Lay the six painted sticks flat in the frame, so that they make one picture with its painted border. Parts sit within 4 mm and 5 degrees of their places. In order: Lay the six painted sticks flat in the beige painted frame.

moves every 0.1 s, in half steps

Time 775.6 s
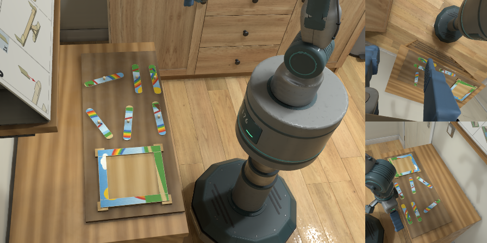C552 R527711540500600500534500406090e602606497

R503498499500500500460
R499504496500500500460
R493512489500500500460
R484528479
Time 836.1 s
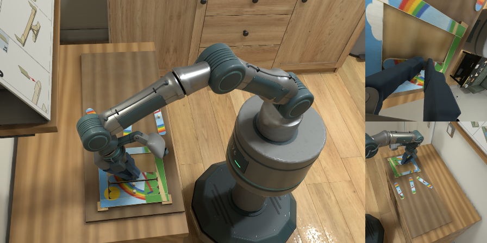C552 R493778414543590508589456515008e548694450

hold
hold
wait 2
R500498502
R500500502
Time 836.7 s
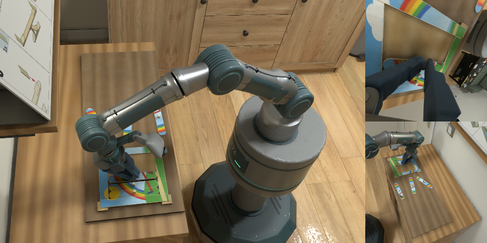C552 R493778414544590508588456515008e547694450

R500502500
R500504500
R500504500
hold
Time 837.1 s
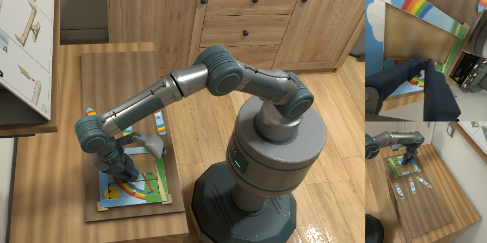C552 R493780414544590508588455515008e546695449

R502500502
R502500500
hold
hold
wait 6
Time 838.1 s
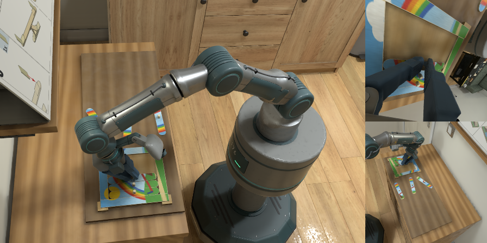C552 R493780414544590508588455515008e546695449

R502498502500500500506
hold
R502496502
hold
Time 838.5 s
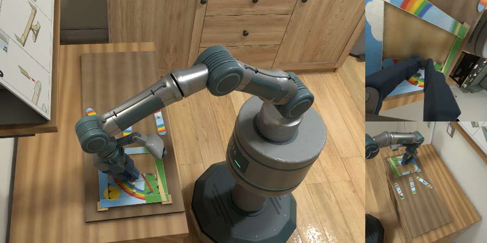C552 R493779414544590508588456515013e546695449

hold
hold
R502498502
R502496502
R502494502
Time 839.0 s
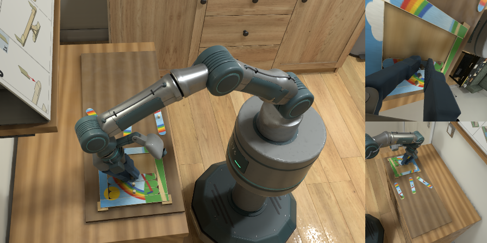C552 R493779414544590508588455515014e547695449

R502492500
R502488500
R502486502
R502484502
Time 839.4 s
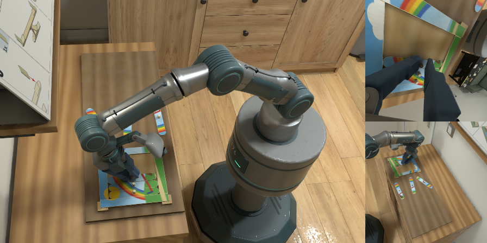C552 R493777414544590508588455515014e547695449

R502484502
R502486502
R502488502
hold
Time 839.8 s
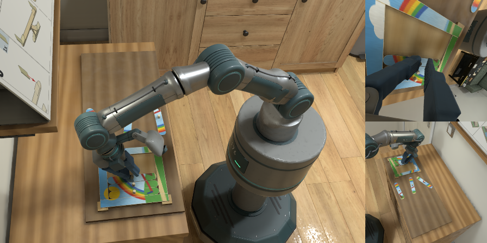C552 R493775414544590508588455515014e547694450

hold
hold
R502488504
R505478508500502502500
R508474521500508502500
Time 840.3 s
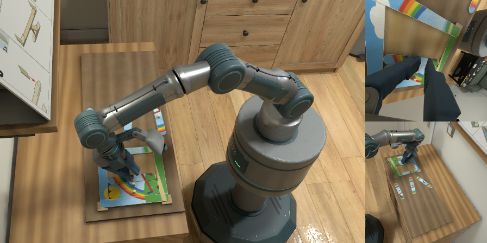C552 R493773414544590508588456515014e548693450

R511476535500516502500
R515484547498526500500
R517486550498532502500
R518492552500536502500
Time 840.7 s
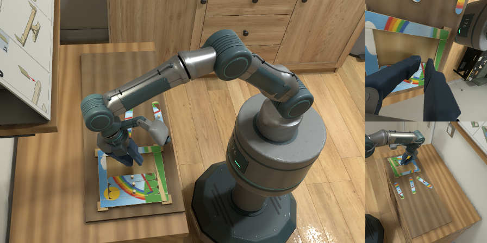C552 R496770422543590501590457501014e552685457

R518492549500536502500
R517496547501536502500
R515496544500536504500
R515496542500538504500
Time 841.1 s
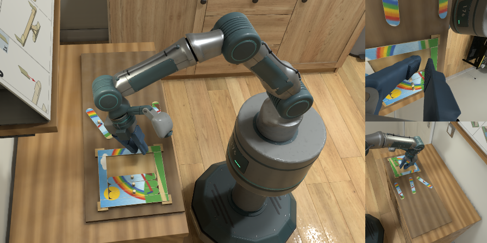C552 R499770431541591490588458478014e557678465

R513494538501538502500
R513494537501536502500
R511496536501536502500
R511498540503536503500
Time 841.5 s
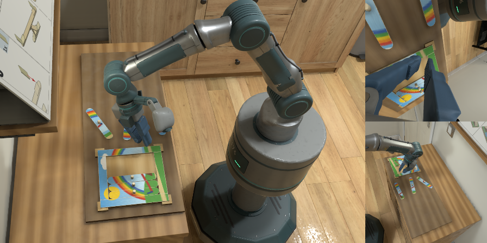C552 R501769439535592481580460455014e563672472

R511498539501536504500
R511500541500536503500
R510500540502536501500
R510500540502536501500
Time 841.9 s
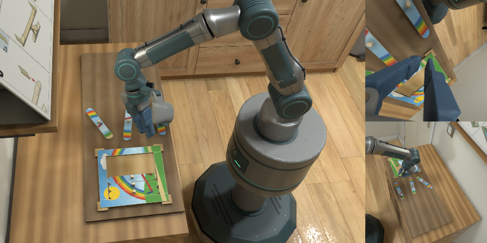C552 R503770447528592473567461436014e569668478

R513500538503536502500
R515500541502536504500
R515502541503536504500
R514504543504536502500
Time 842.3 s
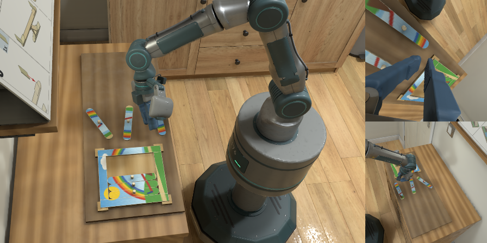C552 R505770455519593469549463421014e575664482

R514506543502536501500
R515508550502536501500
R517512555503536503500
R515518551504528503500
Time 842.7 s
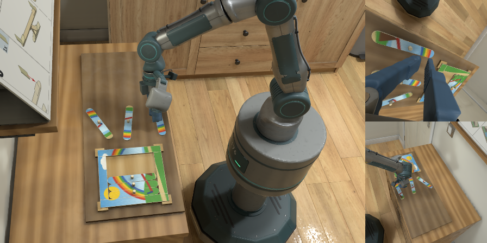C552 R508773465510594466527465411014e581661486

R512522541502518500500
R507524526502510500500
R506522512
R506514504
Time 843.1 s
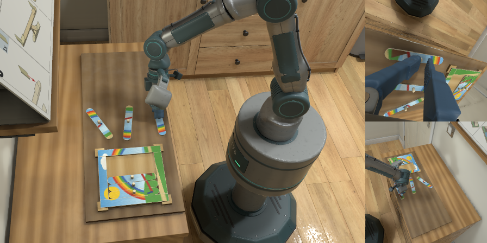C552 R509777471507594466519465408014e582661488

R504508500
hold
hold
R502498500
hold
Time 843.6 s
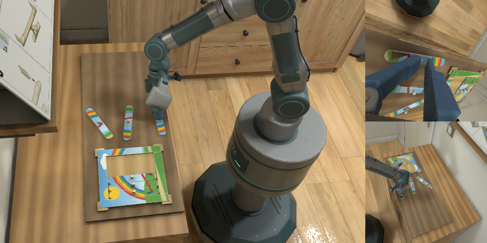C552 R509779471507594467519466408014e581661488

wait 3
R502498498
hold
hold
R502498498
hold
hold
R502498500
R502500502
R500502502
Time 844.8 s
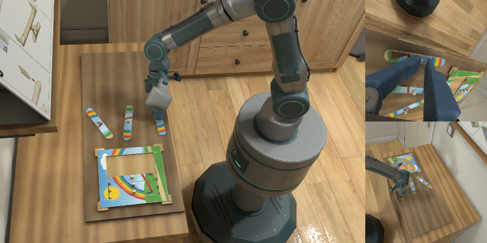C552 R509779471507594467519466408014e581661488

R500504502
R500504502500498500500
R502504502
R502504500
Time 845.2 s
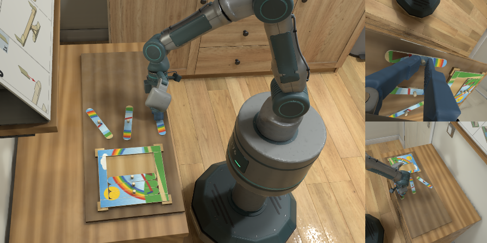C552 R509781471507594467520466408014e580662489

hold
R504502498
hold
R502500500
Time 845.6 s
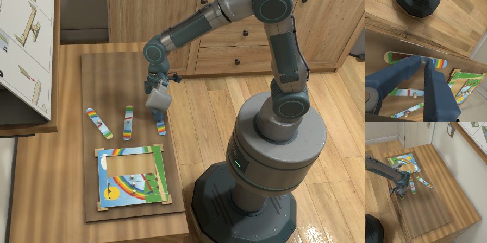C552 R509781471507594467520466408014e579662489

R500500500
hold
R502500498
R504500498
hold
R504500498
R502502498
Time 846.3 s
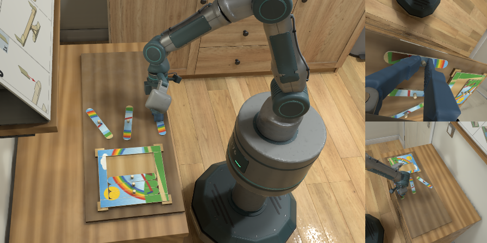C552 R509782471507594467520466408013e579662489

R502498500
hold
hold
R502498498
hold
hold
R502498500500500500495
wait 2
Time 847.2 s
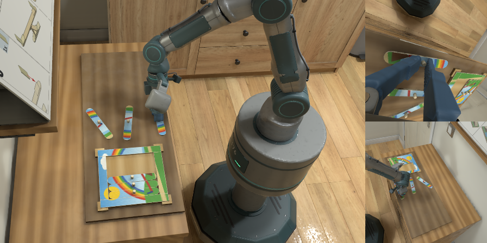C552 R509782471507594467520466408013e579662489

hold
R502498498500500500497
hold
hold
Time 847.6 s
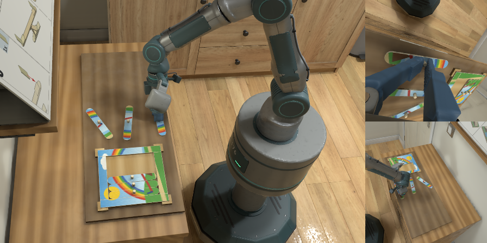C552 R509782471508594466520466408007e579662489

hold
R502496500
R504494500
R502490500
R502486498
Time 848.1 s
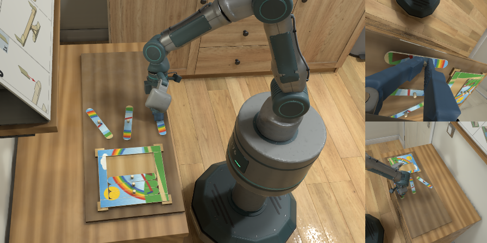C552 R509781471508594466520466408007e579662489

R502486498
R502488498
hold
R502496500
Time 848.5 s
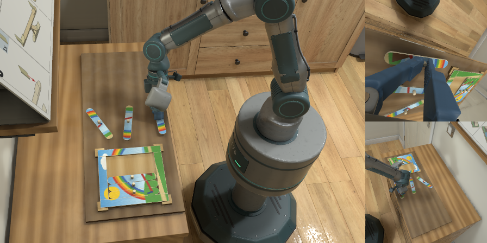C552 R509779471508594467520466408007e580662488

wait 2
R502494500
R502488498
R500476496500502500500
R500466492500504500500
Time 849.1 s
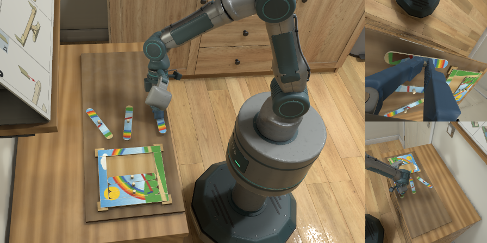C552 R509777471508594466520466408007e581661488

R496464484498512500500
R494466474498520500500
R489474462498530500500
R485480457498536500500
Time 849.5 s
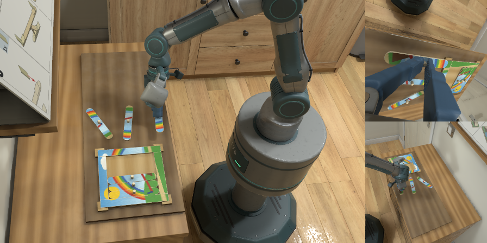C552 R507771466503594465508465407007e585660487

R484484454498538500500
R485486456498538500500
R485492458498538501500
R485494461496538501500
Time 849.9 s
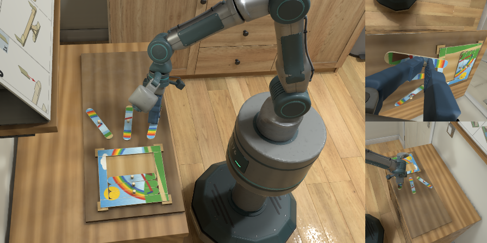C552 R504769458494593465483464408007e588659485

R485494463496538502500
R487494464497538504500
R488496463499538503500
R488498465498538501500
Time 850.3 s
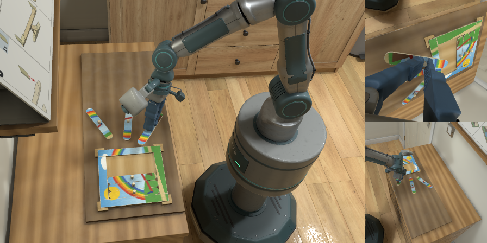C552 R501769450484593466459462417007e591658482

R487496464498538501500
R486496467497538503500
R488494466497538503500
R487496469497538503500
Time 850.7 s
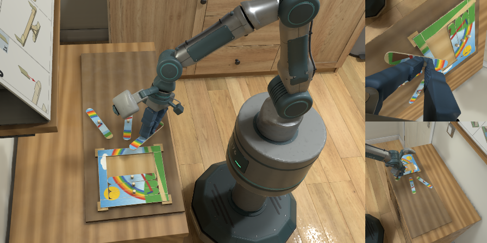C552 R497768443475592470439461431007e592658480

R486496468499538502500
R485500467499538502500
R485500465499538502500
R486502463501540503500
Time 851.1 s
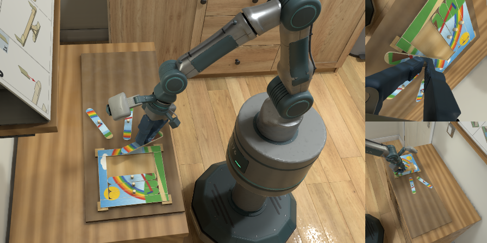C552 R494769437467592477423460450007e592658477

R485502460499540502500
R485504458499538504500
R485504458499538504500
R485508453499538504500
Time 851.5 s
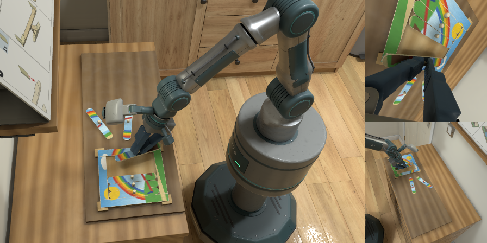C552 R491770428461591487413459472007e589660471

R483512455500530502500
R486520458500518502500
R491522472498508500500
R497520484
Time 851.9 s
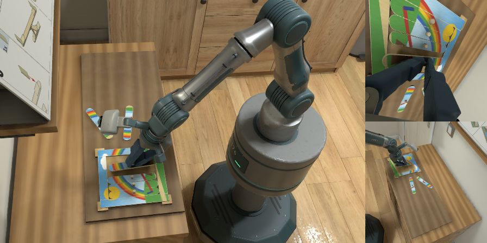C552 R488774420459591493411458485007e584663465

R500516494
R502510498500500502500
hold
R502498502500500500500
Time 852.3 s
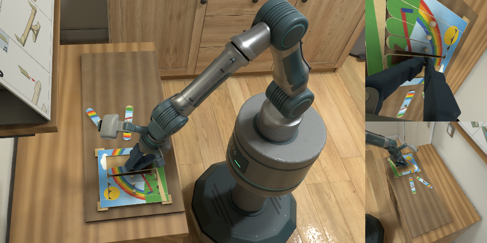C552 R488777419458591493411458485007e582664463

hold
hold
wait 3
R500498504
hold
